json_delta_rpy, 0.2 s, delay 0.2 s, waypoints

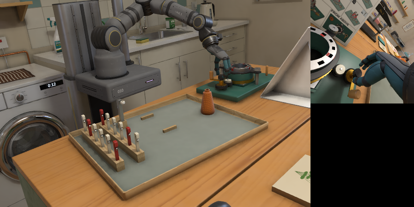R 456 254 950, -1 1 -100, 96 -28 -2, 35, tips 12 15 104, 18 63 105, 3 63 105. Base. Camera 1102 -629 1264, -72 59 -36, 66 75 -9

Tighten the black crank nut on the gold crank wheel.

{"arm": {"position": {"x": -0.8, "y": -0.3, "z": -5.1}, "rotation": {"roll": -0.2, "pitch": -0.6, "yaw": 6.4}, "grip": 0.28, "thumb": {"thumb_x": 0.1, "thumb_y": 6.2, "thumb_z": 0.0}, "index": {"index_x": 0.0, "index_y": -7.4, "index_z": 0.0}, "middle": {"middle_x": 0.0, "middle_y": -7.4, "middle_z": 0.0}}, "base": {"forward": 0.0, "left": -0.6, "turn_left": 0.0}}
